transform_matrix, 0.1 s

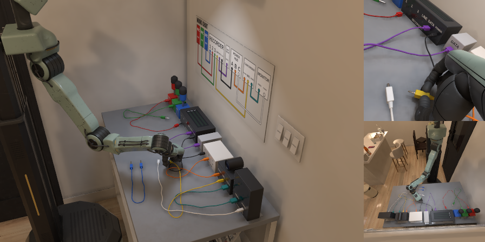R 572 -251 815, -9 17 -98, 85 52 1, 0, tips 22 42 128, 25 67 131, 8 54 76, -13 52 67. Base. Camera 211 -1566 1894, 26 81 -52, 95 -32 -1
matrix: -0.516 0.852 -0.090 0.572 0.836 0.523 0.167 -0.251 0.189 0.011 -0.982 0.815; gripper: 0.000; thumb: 0.022 0.042 0.128; index: 0.025 0.067 0.131; middle: 0.008 0.054 0.076; ring: -0.013 0.052 0.067
base: 0.000 0.000 0.000

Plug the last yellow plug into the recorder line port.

matrix: -0.489 0.868 -0.091 0.571 0.850 0.497 0.176 -0.244 0.198 0.009 -0.980 0.831; thumb: 0.024 0.058 0.120; index: 0.028 0.053 0.122; middle: 0.008 0.053 0.077
